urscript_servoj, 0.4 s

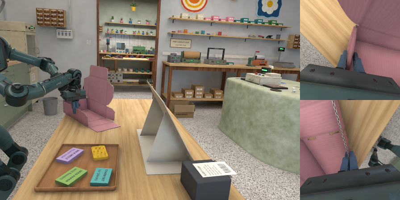R joints 52 27 -48 84 55 -103 104, 517 -171 853, 0 6 -100, -91 -42 -3, 3. L joints 72 8 -94 85 39 -90 106, 527 13 843, 52 22 -83, 43 -90 2, 19. Torso joints 386. Base. Camera 524 -1437 1244, 31 92 -24, 95 -31 5
servoj([0.9007, 0.4662, -0.8372, 1.4575, 0.9633, -1.7901, 1.8229]) # right
rq_move(249) # right
servoj([1.2479, 0.1408, -1.6377, 1.4749, 0.6799, -1.5687, 1.8557]) # left
rq_move(210) # left
set_torso([0.386])
set_base([0.000, 0.000, 0.0000])

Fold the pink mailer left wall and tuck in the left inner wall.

servoj([0.8976, 0.4586, -0.8490, 1.4338, 0.9628, -1.7909, 1.8099]) # right
rq_move(255) # right
servoj([1.2541, 0.1528, -1.6428, 1.4773, 0.6921, -1.5841, 1.8450]) # left
rq_move(233) # left
set_torso([0.385])
set_base([0.000, 0.000, 0.0004])
